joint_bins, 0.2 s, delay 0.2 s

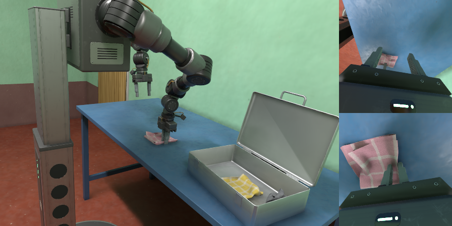R joints 65 1 -115 78 -55 -18 -15, 418 -8 13, 0 8 -100, 2 -100 -8, 16. L joints 90 50 -117 116 -55 -7 64, 434 285 192, 1 -21 -98, 100 4 0, 70. Torso joints 879. Base. Camera -267 -1038 541, 54 79 -29, 84 -54 8

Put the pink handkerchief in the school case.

128 127 128 127 128 128 128 21 128 128 128 128 128 128 128 162 128 128 128 128
